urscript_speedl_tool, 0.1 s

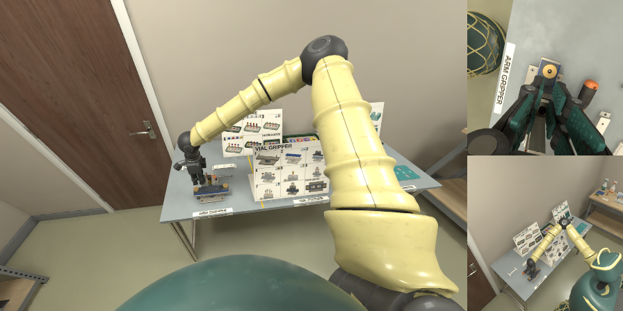R -170 600 471, 0 100 1, -14 -1 99, 15. Camera 750, 0 68 73, 100 0 0

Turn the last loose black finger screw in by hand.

speedl(in_tool([-0.024, 0.035, 0.005, 0.00, 0.00, 0.00]), a=5)
rq_move(224)
